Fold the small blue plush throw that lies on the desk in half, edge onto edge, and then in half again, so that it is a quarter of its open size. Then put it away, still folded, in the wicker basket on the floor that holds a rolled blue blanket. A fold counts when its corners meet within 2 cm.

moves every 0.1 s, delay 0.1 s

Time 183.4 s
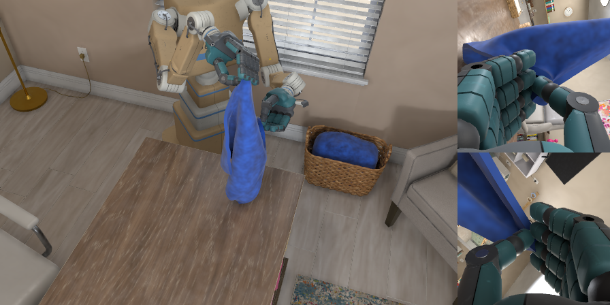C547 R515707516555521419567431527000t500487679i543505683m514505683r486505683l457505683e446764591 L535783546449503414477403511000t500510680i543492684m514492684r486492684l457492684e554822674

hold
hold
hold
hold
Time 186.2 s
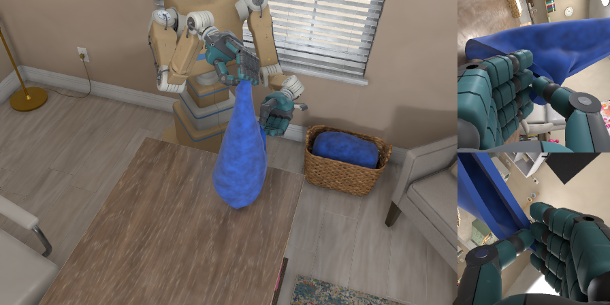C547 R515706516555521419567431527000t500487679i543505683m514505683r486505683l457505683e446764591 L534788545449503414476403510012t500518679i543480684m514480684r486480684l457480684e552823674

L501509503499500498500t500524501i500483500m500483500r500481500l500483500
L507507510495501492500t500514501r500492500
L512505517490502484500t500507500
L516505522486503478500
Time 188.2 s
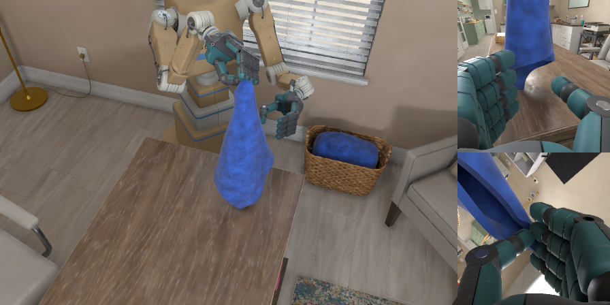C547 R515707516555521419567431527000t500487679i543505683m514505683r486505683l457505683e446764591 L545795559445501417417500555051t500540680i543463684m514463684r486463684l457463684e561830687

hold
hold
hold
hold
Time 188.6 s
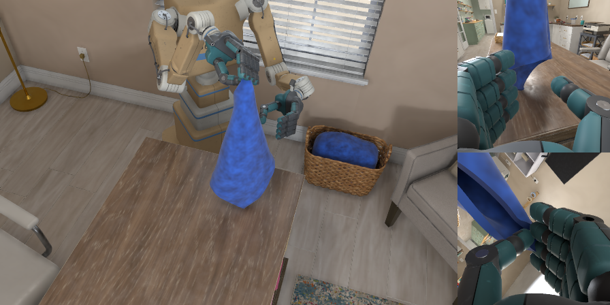C547 R515707516555521419567431527000t500487679i543505683m514505683r486505683l457505683e446764591 L545795559445501417417500555051t500540680i543463684m514463684r486463684l457463684e561830687

hold
hold
hold
hold
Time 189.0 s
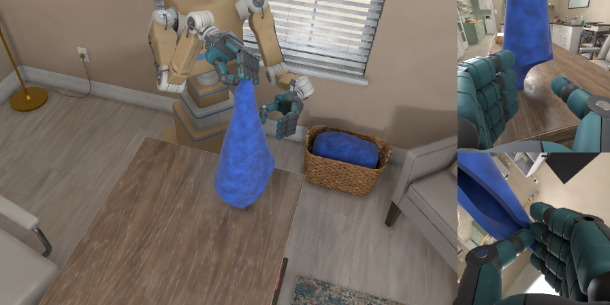C547 R515707516555521419567431527000t500487679i543505683m514505683r486505683l457505683e446764591 L545795559445501417417500555051t500540680i543463684m514463684r486463684l457463684e561830687

hold
hold
hold
hold
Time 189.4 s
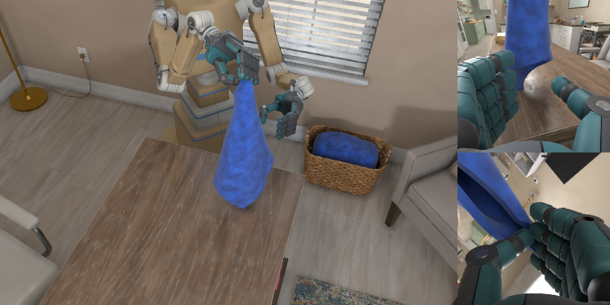C547 R515707516555521419567431527000t500487679i543505683m514505683r486505683l457505683e446764591 L545795559445501417417500555051t500540680i543463684m514463684r486463684l457463684e561830687

hold
hold
hold
hold
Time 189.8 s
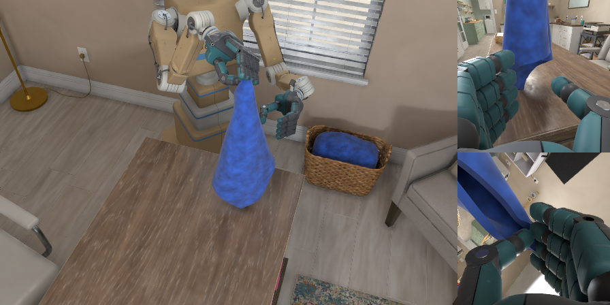C547 R515707516555521419567431527000t500487679i543505683m514505683r486505683l457505683e446764591 L545795559445501417417500555051t500540680i543463684m514463684r486463684l457463684e561830687

hold
hold
hold
hold
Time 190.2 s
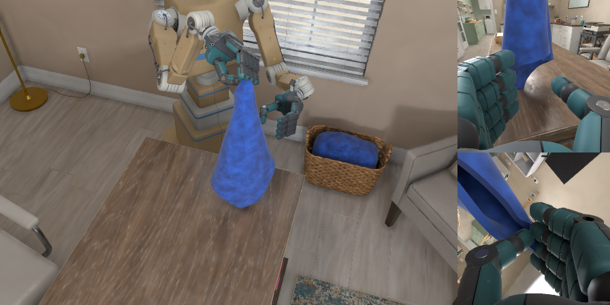C547 R515707516555521419567431527000t500487679i543505683m514505683r486505683l457505683e446764591 L545795559445501417417500555051t500540680i543463684m514463684r486463684l457463684e561830687

hold
hold
hold
hold
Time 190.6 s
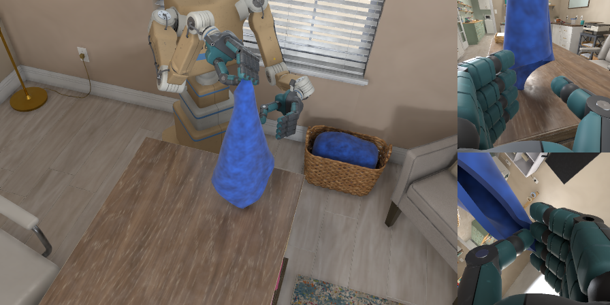C547 R515707516555521419567431527000t500487679i543505683m514505683r486505683l457505683e446764591 L545795559445501417417500555051t500540680i543463684m514463684r486463684l457463684e561830687

hold
hold
hold
hold
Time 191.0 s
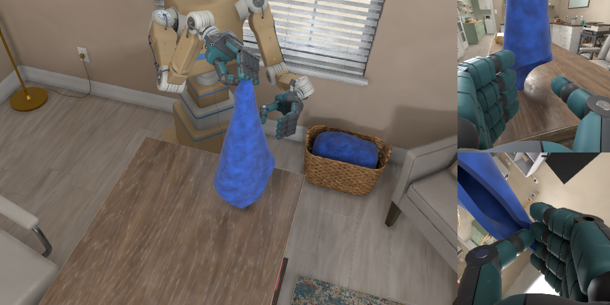C547 R515707516555521419567431527000t500487679i543505683m514505683r486505683l457505683e446764591 L545795559445501417417500555051t500540680i543463684m514463684r486463684l457463684e561830687

hold
hold
hold
hold
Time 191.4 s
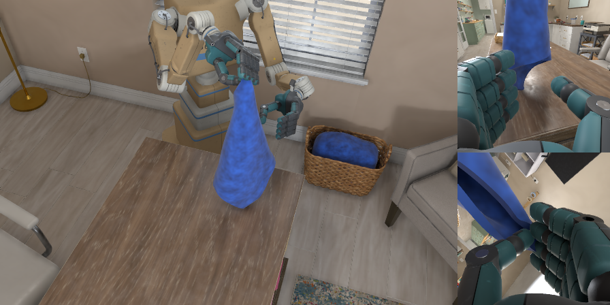C547 R515707516555521419567431527000t500487679i543505683m514505683r486505683l457505683e446764591 L545795559445501417417500555051t500540680i543463684m514463684r486463684l457463684e561830687

hold
hold
hold
hold
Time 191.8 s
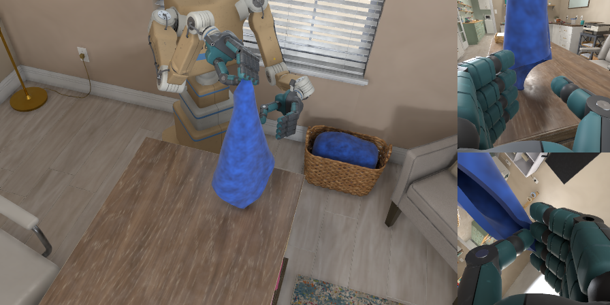C547 R515707516555521419567431527000t500487679i543505683m514505683r486505683l457505683e446764591 L545795559445501417417500555051t500540680i543463684m514463684r486463684l457463684e561830687

hold
hold
hold
hold
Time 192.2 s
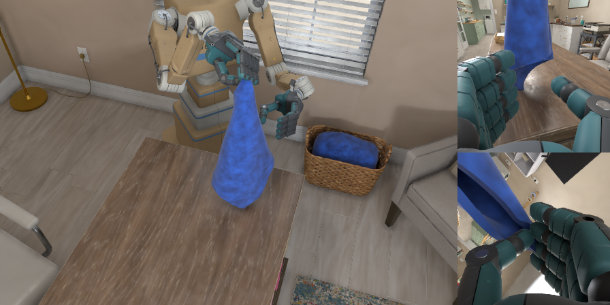C547 R515707516555521419567431527000t500487679i543505683m514505683r486505683l457505683e446764591 L545795559445501417417500555051t500540680i543463684m514463684r486463684l457463684e561830687

hold
hold
hold
hold
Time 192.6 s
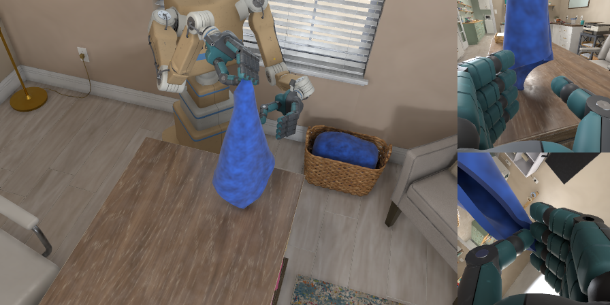C547 R515707516555521419567431527000t500487679i543505683m514505683r486505683l457505683e446764591 L545795559445501417417500555051t500540680i543463684m514463684r486463684l457463684e561830687

hold
hold
hold
hold
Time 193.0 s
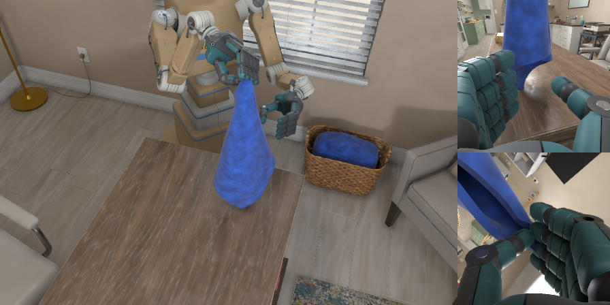C547 R515707516555521419567431527000t500487679i543505683m514505683r486505683l457505683e446764591 L545795559445501417417500555051t500540680i543463684m514463684r486463684l457463684e561830687

hold
hold
hold
hold
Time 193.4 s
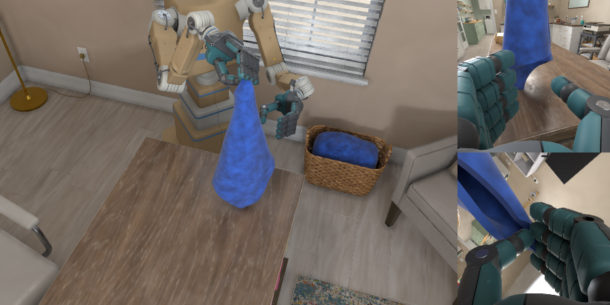C547 R515707516555521419567431527000t500487679i543505683m514505683r486505683l457505683e446764591 L545795559445501417417500555051t500540680i543463684m514463684r486463684l457463684e561830687

hold
hold
hold
hold
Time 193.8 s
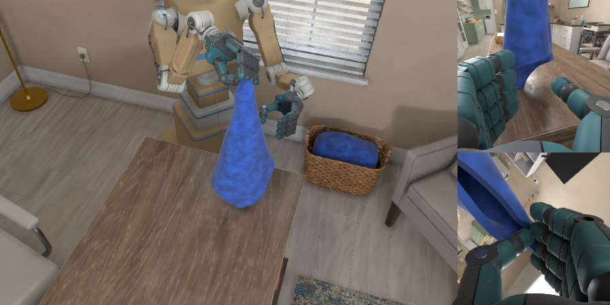C547 R515707516555521419567431527000t500487679i543505683m514505683r486505683l457505683e446764591 L545795559445501417417500555051t500540680i543463684m514463684r486463684l457463684e561830687

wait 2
R500497502504503494500 L504496499499499501500
R500497502509506487500 L508495496498498501500
R501497503512507482500 L510495494498497501500
R501497503514508481500 L510494494499497501500
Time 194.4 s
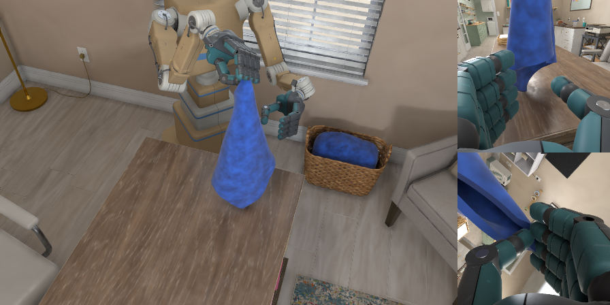C547 R515706516552521418555418514000t500487679i543505683m514505683r486505683l457505683e447763591 L548794557447498415415500553051t500540680i543463684m514463684r486463684l457463684e562829686

R500496502514508481500 L509494495499498500500
R500496502514508480500 L509494496498498500500
R500497502514508480500 L506496498
R500497502514508480500
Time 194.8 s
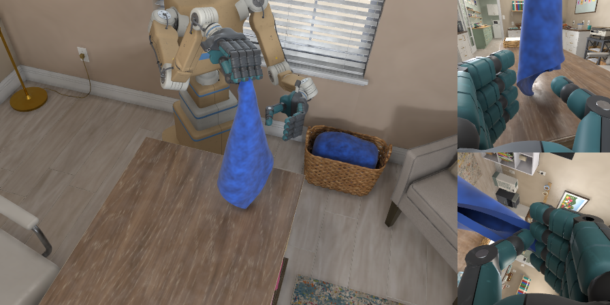C547 R515706516549524416528405489000t500487679i543505683m514505683r486505683l457505683e450761592 L551792554449497414414500551051t500540680i543463684m514463684r486463684l457463684e564827685

R500497502514509480500
R500496502514509480500
R501496502513508480500
R500497502512508480500
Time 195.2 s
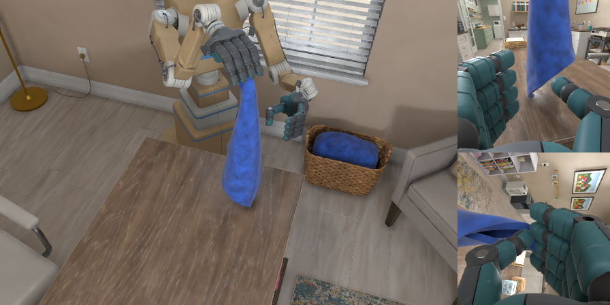C547 R516705516546527416496406467000t500488679i543505683m514505683r486505683l457505683e452759592 L551792555449496414414500551051t500540680i543463684m514463684r486463684l457463684e564827685

R500498502511509479500
R500498502511510479500
R500498502511509479500
R500498502511509479500
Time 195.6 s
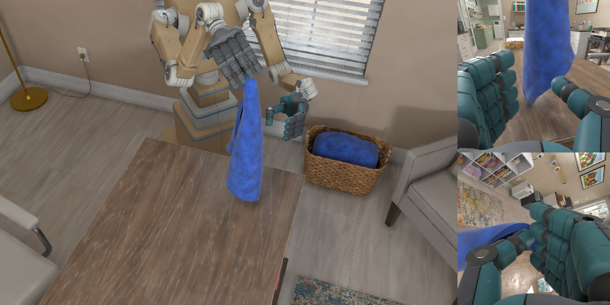C547 R516705516543528414462419455000t500488679i543505683m514505683r486505683l457505683e454758593 L551792555449496414414500551051t500540680i543463684m514463684r486463684l457463684e564827685

R500498502511509479500
R500498503511509479500
R500497503512509479500
R500497502511509480500
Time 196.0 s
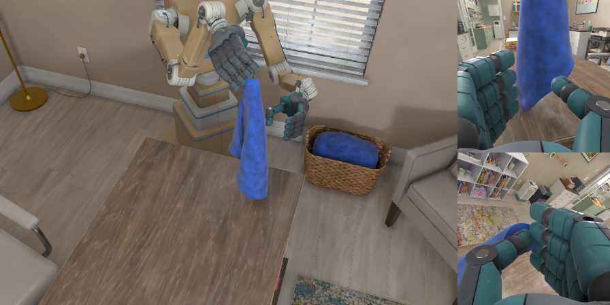C547 R516705516540529413433445450000t500488679i543505683m514505683r486505683l457505683e456757593 L551792555449496414414500551051t500540680i543463684m514463684r486463684l457463684e564827685

R500498502510508482500
R500499501508507485500
R499498501504504492500
hold
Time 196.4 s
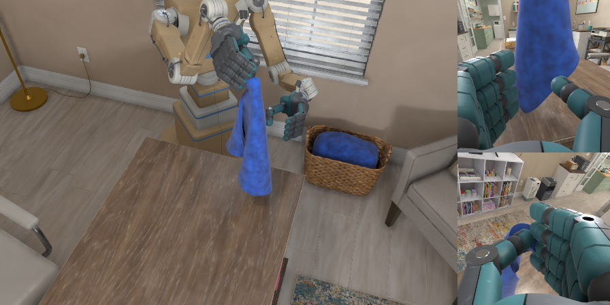C547 R516705516538531413418467452000t500488679i543505683m514505683r486505683l457505683e457756594 L551792555449496414414500551051t500540680i543463684m514463684r486463684l457463684e564827685

hold
hold
R500498502500500499500
hold
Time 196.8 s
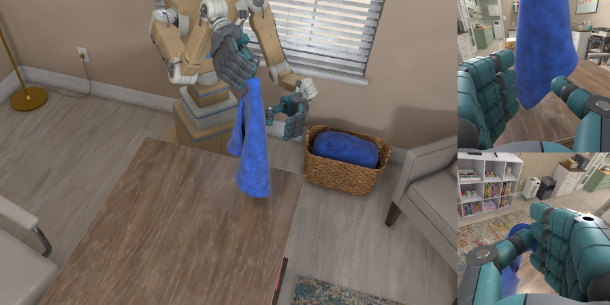C547 R516705516538531413418467452000t500488679i543505683m514505683r486505683l457505683e457756594 L551792555449496414414500551051t500540680i543463684m514463684r486463684l457463684e564827685

L499498501
L498498501
hold
L499498501
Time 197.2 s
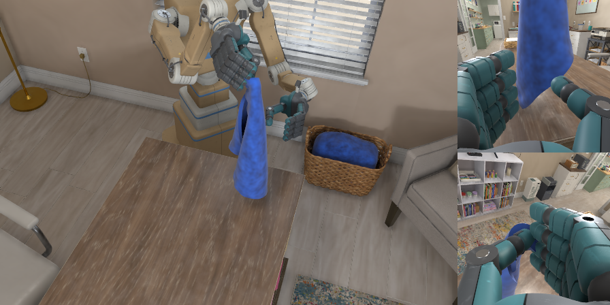C547 R516705516538531413418468452000t500488679i543505683m514505683r486505683l457505683e457756594 L551792554449496414414500551051t500540680i543463684m514463684r486463684l457463684e564827685

hold
hold
hold
hold
